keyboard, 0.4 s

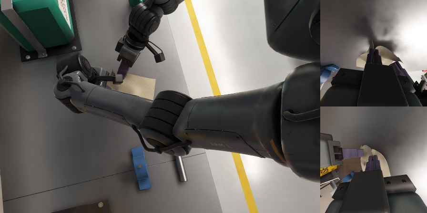R -110 829 352, -38 81 -44, 25 55 80, 2. L -152 846 288, 26 96 2, 23 -9 97, 2. Base. Camera 875, 2 96 28, 100 -2 0

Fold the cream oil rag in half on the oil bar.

R> d3 r3 i1 e1 j1 z3 L> d9 r18 s7 i8 e1 j10 x2
